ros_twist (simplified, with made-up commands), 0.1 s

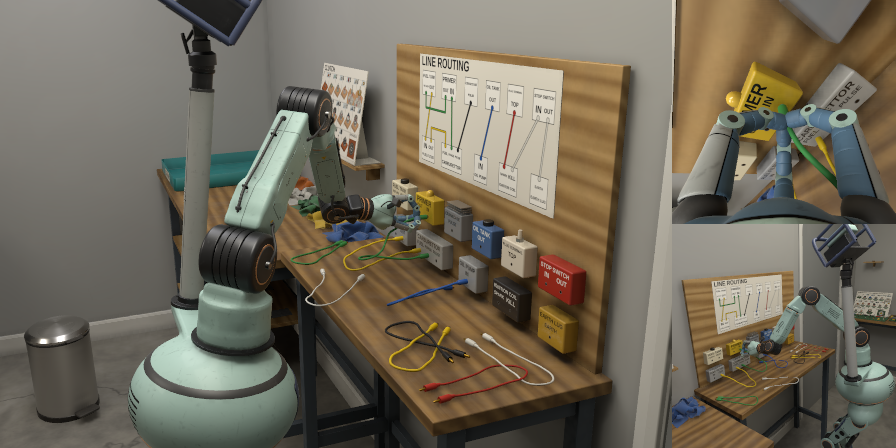R 549 371 158, 97 0 -25, -25 0 -97, 0, tips 0 -3 133, 8 5 134, -9 5 133. Base. Camera -288 -1295 714, 32 90 -29, 94 -35 -2

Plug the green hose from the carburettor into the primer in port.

twist: {linear: {x: 0.007, y: 0.002, z: 0.004}, angular: {x: 0.00, y: 0.00, z: 0.00}}
gripper: {position: 0.015}
thumb: {thumb_x: 0.000, thumb_y: 0.059, thumb_z: -0.065}
index: {index_x: -0.068, index_y: -0.045, index_z: -0.105}
middle: {middle_x: 0.063, middle_y: -0.037, middle_z: -0.105}
cmd_vel: {linear: {x: 0.000, y: 0.000}, angular: {z: 0.00}}
